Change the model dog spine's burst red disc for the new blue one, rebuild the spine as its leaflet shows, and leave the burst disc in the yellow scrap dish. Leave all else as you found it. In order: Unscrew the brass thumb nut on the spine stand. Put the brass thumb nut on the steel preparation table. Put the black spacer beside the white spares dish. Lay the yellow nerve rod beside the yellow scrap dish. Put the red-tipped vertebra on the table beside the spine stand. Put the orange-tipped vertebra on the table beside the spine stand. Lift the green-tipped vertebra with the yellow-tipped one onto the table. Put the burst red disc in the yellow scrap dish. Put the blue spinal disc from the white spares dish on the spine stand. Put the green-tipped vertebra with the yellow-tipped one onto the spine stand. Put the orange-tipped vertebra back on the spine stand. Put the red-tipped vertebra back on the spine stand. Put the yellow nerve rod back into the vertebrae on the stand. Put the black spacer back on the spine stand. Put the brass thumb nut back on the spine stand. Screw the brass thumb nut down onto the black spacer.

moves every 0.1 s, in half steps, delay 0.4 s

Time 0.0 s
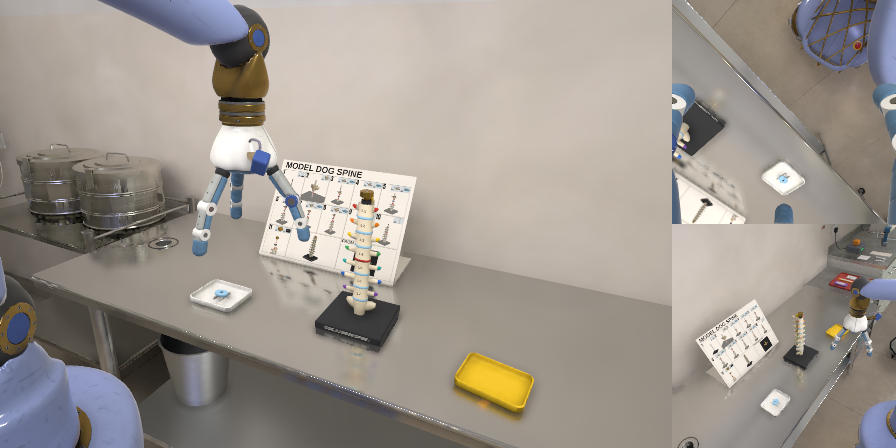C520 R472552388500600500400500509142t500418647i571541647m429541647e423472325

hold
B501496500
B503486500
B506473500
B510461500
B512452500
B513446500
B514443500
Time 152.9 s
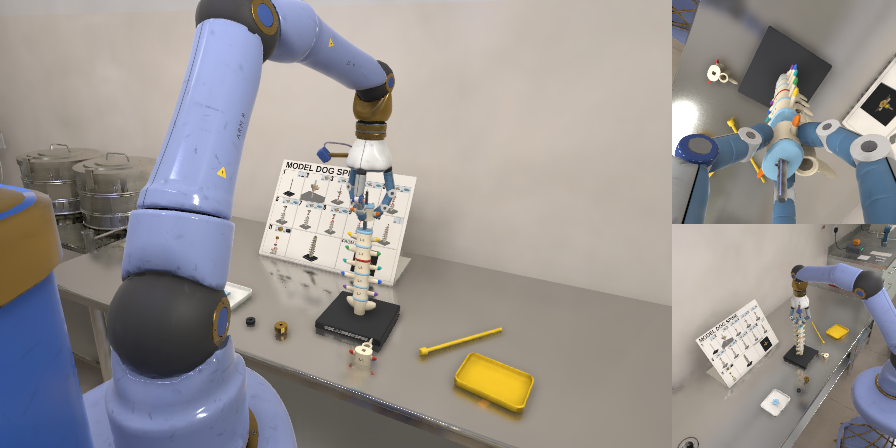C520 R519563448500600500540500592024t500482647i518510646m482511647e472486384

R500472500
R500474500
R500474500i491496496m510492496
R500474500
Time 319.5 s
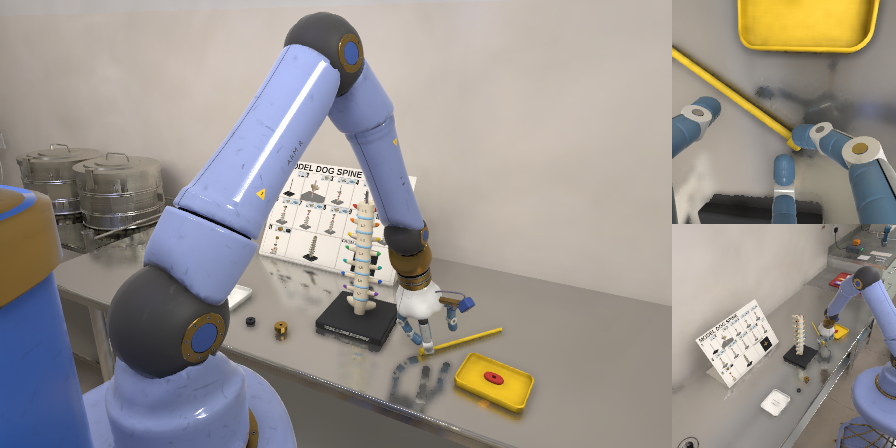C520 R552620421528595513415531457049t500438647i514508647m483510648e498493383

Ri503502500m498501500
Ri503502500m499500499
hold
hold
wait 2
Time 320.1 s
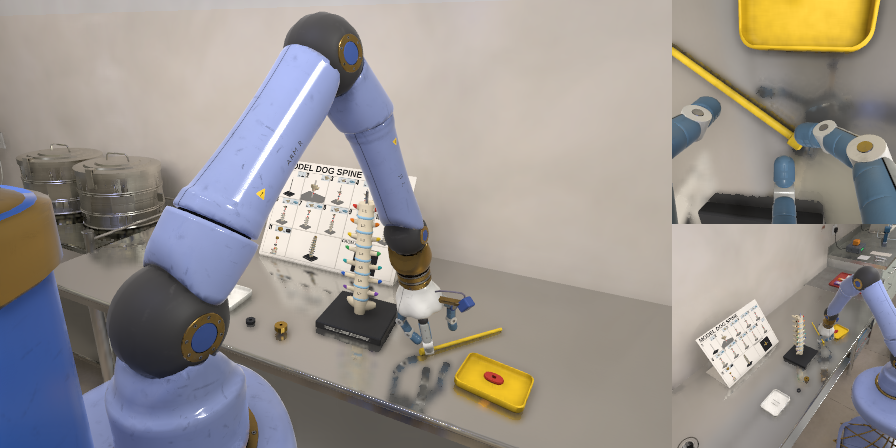C520 R552620421528595513415531457053t500438647i517510646m482511647e498493383

hold
R501504498t500501499
R501508498
R500512500
R499512502
R500512500
R500510500
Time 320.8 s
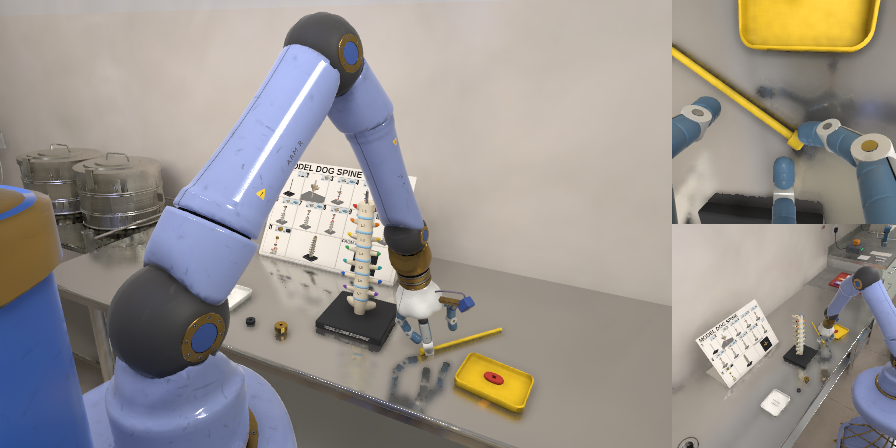C520 R552621421528595513415531457053t500438647i518510646m482510646e498493383

hold
hold
hold
Ri495497500m505497500
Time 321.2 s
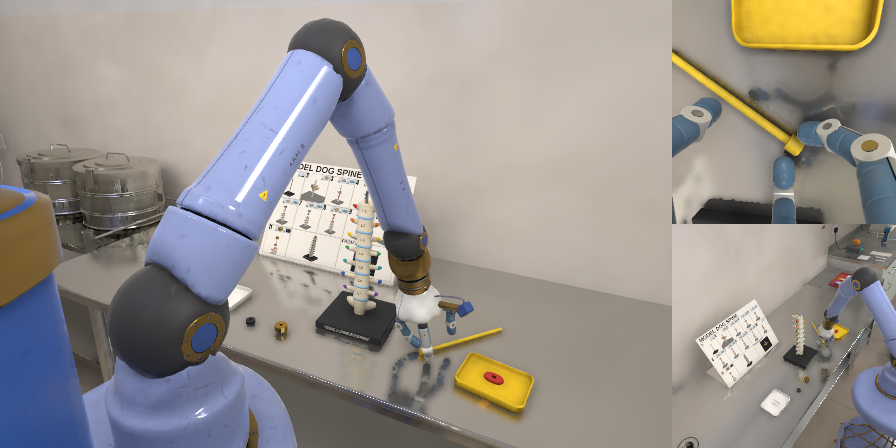C520 R552623421528595513415531457053t500439646i518510646m482510646e499495384

hold
Rm504498500
Ri498499500
hold
Ri498500500
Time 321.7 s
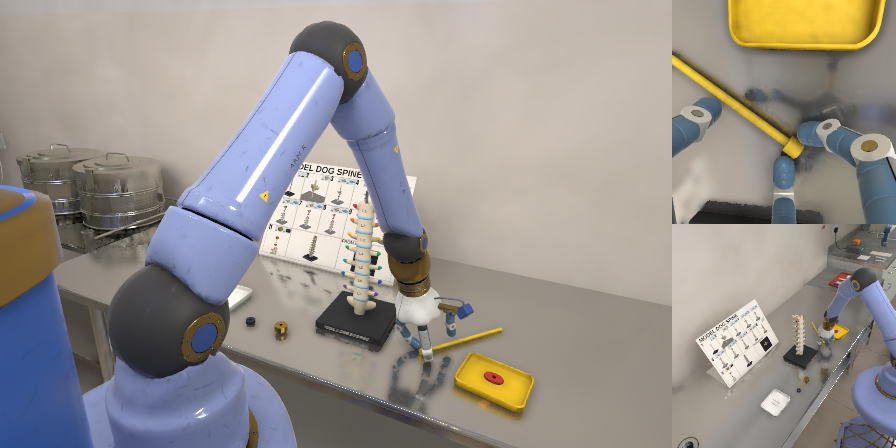C520 R552624421528595513415531457052t500439646i517510646m483510647e499495384

Rm502499500
Ri497499500m503499500
hold
Rm503499499
Ri497500498m503499498
hold
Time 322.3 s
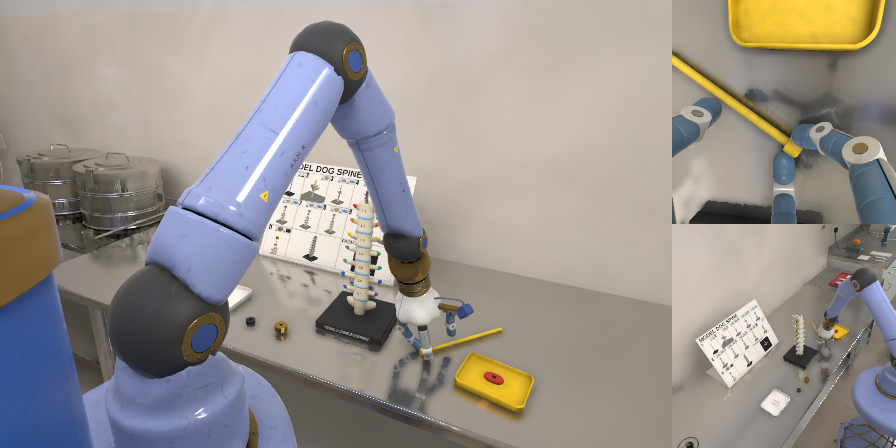C520 R552624421528595513415531457046t500439646i513508647m486508647e499495384

Ri502502499m498502499
Ri505504499m496504499
Ri506504500m495504500
Ri504502501m496502501
Ri501500501m498500501
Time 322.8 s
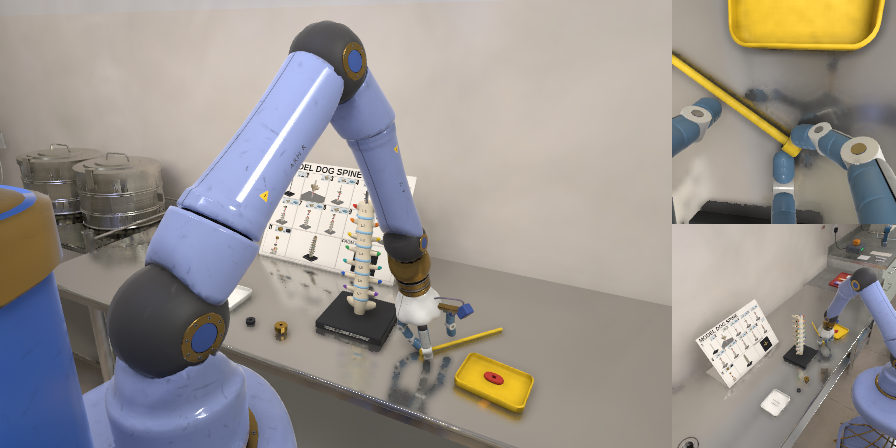C520 R552624421528595513415531457045t500439646i513507647m487507647e499495384

hold
hold
hold
hold
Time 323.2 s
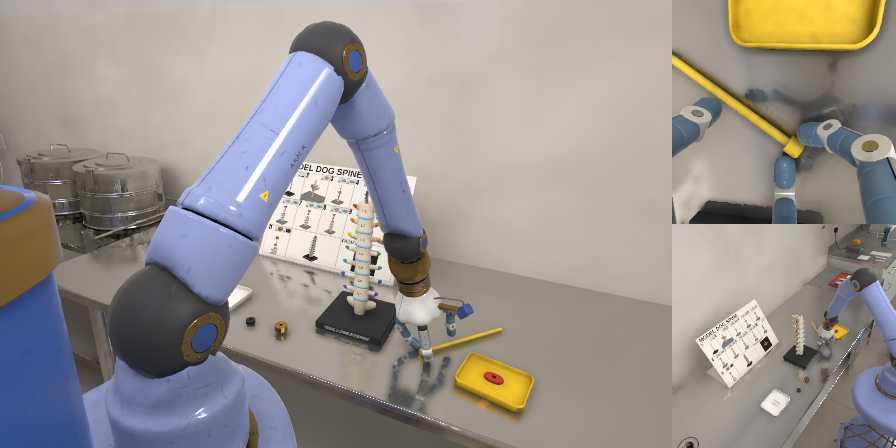C520 R552624421528595513415531457054t500439646i519511647m482511647e499495384

hold
R500502500
R498504499
hold
hold
Rm500501500
Ri500501499m500502499
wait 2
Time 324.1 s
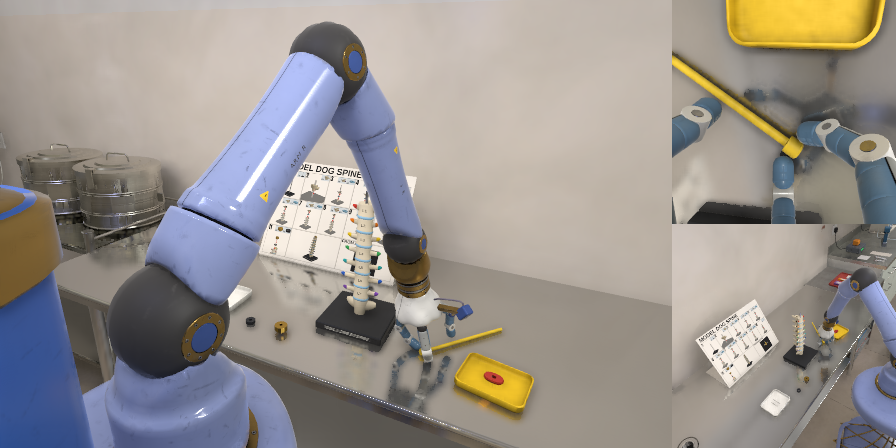C520 R551624421528595513415531457053t500439646i518510647m482510646e499496385

Ri496497500m505497500
Rm504497501
Ri496497501m504497501
hold
Ri498499500m503498500
Ri497499499m503497499
Ri496500499m504497499
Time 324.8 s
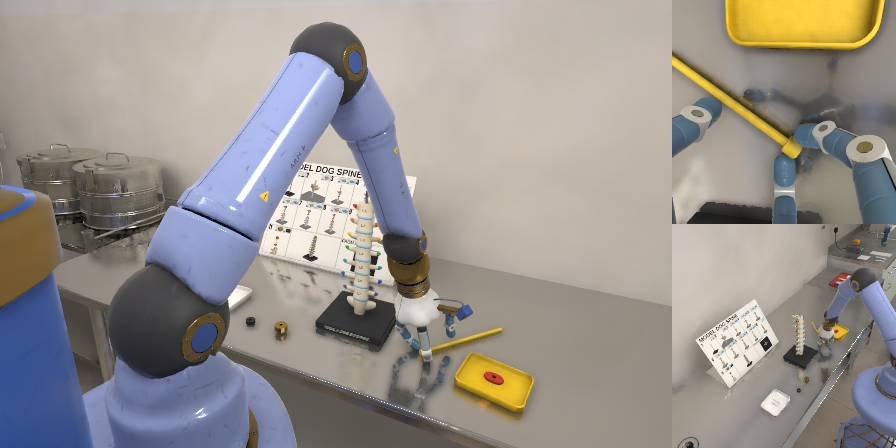C520 R551624421528595513415531457048t500439646i515508646m485509647e499496385

Ri495500498m504498498
Ri494500498m505499498
Ri494501498m505501497
Rm504502498
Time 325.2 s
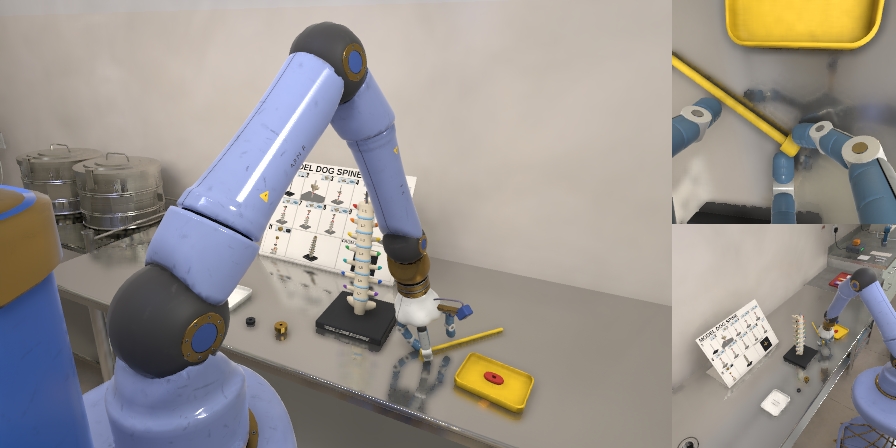C520 R551624421528595513415531457046t500439646i514507647m486507647e499496385

hold
hold
R500496500
R501490498
